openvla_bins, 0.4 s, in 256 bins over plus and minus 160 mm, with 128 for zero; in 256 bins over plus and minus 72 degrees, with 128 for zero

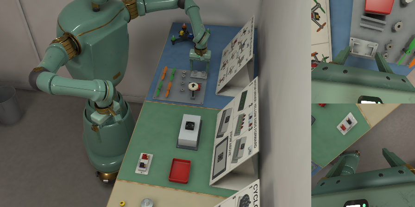R -182 108 1273, 4 73 68, -60 56 -56, 110. L 245 -190 1805, 4 73 68, -97 -13 20, 75. Base. Camera 2006, -4 -73 -68

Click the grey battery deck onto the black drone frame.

128 128 128 128 128 128 255 129 140 140 128 128 128 175 128 128 128
